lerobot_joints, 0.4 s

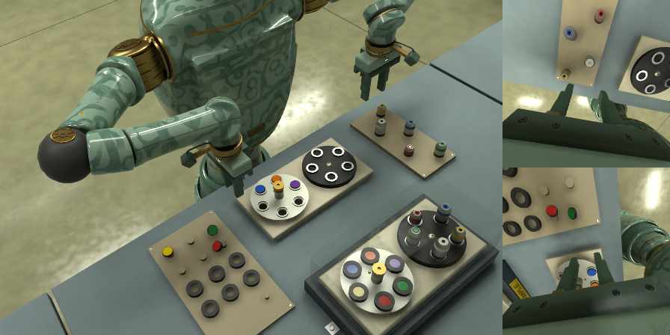R joints 113 51 -110 141 -119 93 -28, 324 -184 952, 1 0 -100, -100 -1 -1, 30. L joints 118 70 -107 144 128 -104 105, 316 261 985, -1 0 -100, 0 -100 0, 47. Torso joints 298. Camera 936 -494 1764, -58 34 -74, 58 81 -8
{"right_j1.pos": 113.2, "right_j2.pos": 50.6, "right_j3.pos": -109.6, "right_j4.pos": 141.5, "right_j5.pos": -118.9, "right_j6.pos": 92.6, "right_j7.pos": -28.5, "right_grip.pos": 27, "left_j1.pos": 118.0, "left_j2.pos": 70.3, "left_j3.pos": -106.5, "left_j4.pos": 143.7, "left_j5.pos": 127.8, "left_j6.pos": -103.7, "left_j7.pos": 104.8, "left_grip.pos": 43, "t1.pos": 297.9}

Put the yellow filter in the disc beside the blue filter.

{"right_j1.pos": 117.6, "right_j2.pos": 70.0, "right_j3.pos": -116.6, "right_j4.pos": 142.3, "right_j5.pos": -122.0, "right_j6.pos": 95.2, "right_j7.pos": -47.7, "right_grip.pos": 31, "left_j1.pos": 118.0, "left_j2.pos": 70.2, "left_j3.pos": -106.5, "left_j4.pos": 143.7, "left_j5.pos": 127.8, "left_j6.pos": -103.8, "left_j7.pos": 104.9, "left_grip.pos": 43, "t1.pos": 297.9}
